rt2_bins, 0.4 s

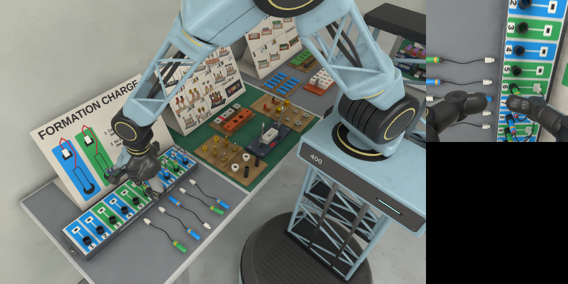R 535 -375 152, 2 -9 -100, 14 -99 9, 23, tips 0 -24 158, 30 119 162, 0 22 160, -30 125 157. Base. Camera 779 184 915, -48 -52 -70, -74 67 1

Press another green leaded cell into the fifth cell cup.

0 128 145 123 126 129 70 217 128 128 128 128 128 128 128 128 128 128 128 128 128 128 128
